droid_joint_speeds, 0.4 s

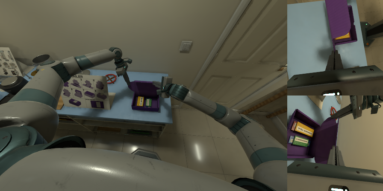R joints 47 29 -69 119 18 -58 -25, 631 40 238, 65 55 -52, 60 5 80, 2. L joints 70 43 -79 84 91 -80 -47, 646 254 170, -9 -26 -96, -99 -8 12, 2. Torso joints 870. Base. Head 12 54. Camera 128 16 765, 57 12 -81, 21 -98 0

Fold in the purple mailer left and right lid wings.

[-0.76, -0.11, 0.29, -0.27, -1.66, 0.86, 0.14, 1.00, 0.00, 0.00, 0.00, 0.00, 0.00, 0.00, 0.00, 1.00, 0.000, 0.000, 0.000, 0.000, 0.00, 0.00]
